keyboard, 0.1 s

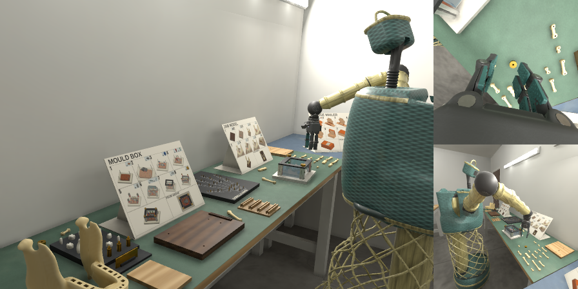R 597 496 2228, 0 100 0, -17 0 98, 44. Base. Camera 1487, 1 22 97, 100 -4 0

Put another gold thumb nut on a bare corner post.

> d4 f6 w8 q2
